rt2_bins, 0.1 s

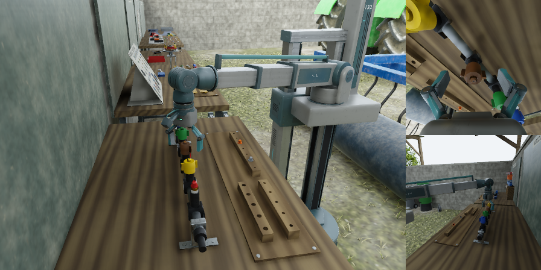R 385 -704 134, 0 0 -100, -60 -80 0, 96. Camera 1237 -783 568, -90 15 -41, 16 99 -1

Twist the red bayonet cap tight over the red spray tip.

0 128 128 137 128 128 128 0
